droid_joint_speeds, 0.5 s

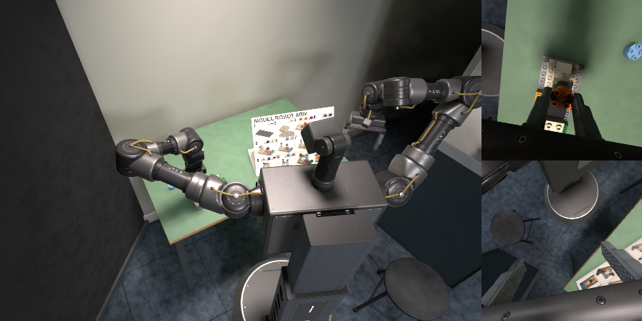R joints 144 42 -88 136 -72 66 -143, 265 -217 1169, -21 6 -98, 30 95 0, 110. L joints 111 66 -122 133 -75 -3 90, 361 404 861, 1 0 -100, 91 42 1, 30. Torso joints 673. Base. Camera -503 311 2022, 65 -8 -76, -10 -99 1

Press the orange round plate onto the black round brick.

[0.00, 0.01, 0.00, 0.01, 0.00, 0.00, 0.01, 0.00, 0.02, 0.00, 0.01, 0.02, -0.02, 0.03, 0.02, 0.55, 0.001, 0.000, 0.000, 0.000]
